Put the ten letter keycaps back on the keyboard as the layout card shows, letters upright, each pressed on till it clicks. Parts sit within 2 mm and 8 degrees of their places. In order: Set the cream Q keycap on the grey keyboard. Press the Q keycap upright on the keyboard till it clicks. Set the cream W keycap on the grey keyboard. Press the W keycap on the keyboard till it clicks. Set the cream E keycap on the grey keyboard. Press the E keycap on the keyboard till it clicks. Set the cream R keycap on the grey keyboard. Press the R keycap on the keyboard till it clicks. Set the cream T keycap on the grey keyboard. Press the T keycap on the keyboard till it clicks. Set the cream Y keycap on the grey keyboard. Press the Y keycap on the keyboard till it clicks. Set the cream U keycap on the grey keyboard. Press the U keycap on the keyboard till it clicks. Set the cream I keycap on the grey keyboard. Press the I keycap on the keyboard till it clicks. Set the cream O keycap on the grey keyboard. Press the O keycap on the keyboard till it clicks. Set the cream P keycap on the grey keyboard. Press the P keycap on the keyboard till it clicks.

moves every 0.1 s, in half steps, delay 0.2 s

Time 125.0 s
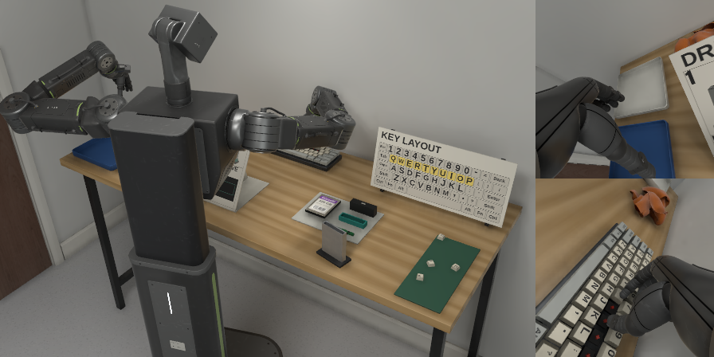C533 R522761714509599493422511561015t512520605i513559606m505536562r492534555l482533550e542707631 L372705706500600500487500401081t513510603i518411604m503410605r489410602l476412586e314684635

R539474404506550509500i500497499
R549480379504564505500
R553486360501574503500
R558492346501582503500
R561496341501584503500
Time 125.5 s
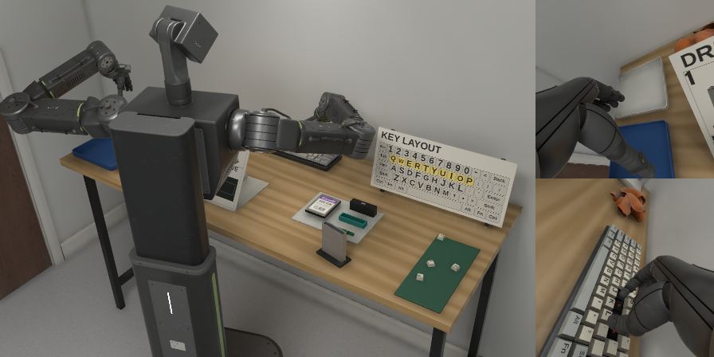C533 R527756702501600500438501578016t512520605i513559606m505536562r492534555l482533550e555706612 L372704705500600500487500401081t513510603i518411604m503410605r489410602l476412586e314684635

R562496340501586503500
R567496340499586502500
R567494343499586502500
R572494346499586502500
R574496347500588500500
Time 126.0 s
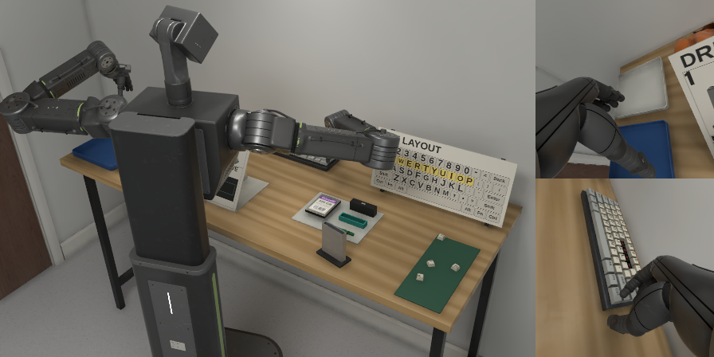C533 R539756672500600500488500599015t512520605i513559606m505536562r492534555l482533550e564694580 L372704705500600500487500401081t513510603i518411604m503410605r489410602l476412586e314684635

R575496349500588500500
R578498348500588500500
R581498347500588500500e463412421
R585500345498588499500e459428428
R588500347498590499500
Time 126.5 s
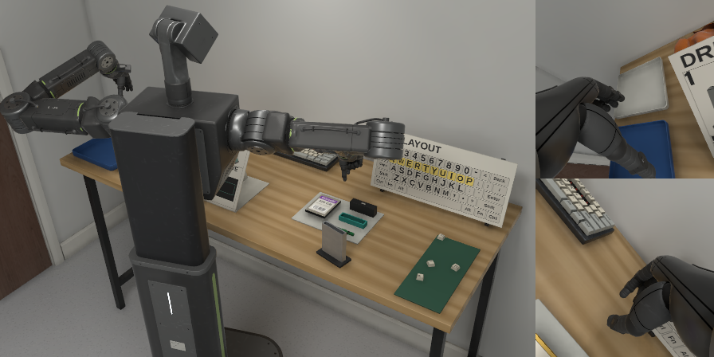C533 R553755644500600500544500590015t512520605i513559606m505536562r492534555l482533550e561675558 L372704705500600500487500401081t513510603i518411604m503410605r489410602l476412586e314684635

R590502348498590499500
R592502350498590499500
R593502351498588499500
R594502353498588499500
R593502355498590499500
